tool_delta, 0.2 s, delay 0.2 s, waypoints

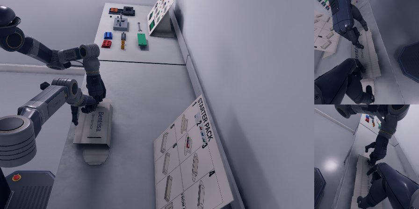R -239 713 793, -2 100 -5, 29 5 96, 47, tips 15 4 123, 15 89 124, 6 44 75, -10 40 67, -21 39 60. L -227 752 943, -9 98 18, -41 -20 89, 26, tips 16 -18 107, 16 -75 108, 7 -43 75, -10 -40 67, -22 -39 60. Base. Camera 1634, 6 61 79, 99 -10 0

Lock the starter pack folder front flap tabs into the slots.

R497506517500500500499t500501499i500500499m500500500r500500500l500500499 L499500501499500500501t500500500i499498500m499500500r500501499l500500500 B500500500
